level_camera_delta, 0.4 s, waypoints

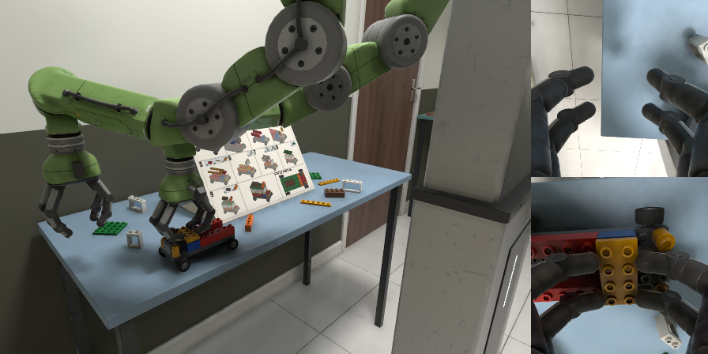R -178 359 677, -1 100 -1, -75 -1 -66, 26, tips 19 -22 130, 18 20 129, -18 21 129, -18 -20 129. L -371 300 621, 0 100 0, 69 0 73, 45, tips 19 31 147, 18 -30 147, -18 -31 147, -18 30 147. Base. Camera 413, 0 31 95, 100 0 0

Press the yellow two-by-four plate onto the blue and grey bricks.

R504507501500500499485t500505498i500491497m500489495r500511495 L500500500500500500501t500501500i500500500m500499500 B500500500
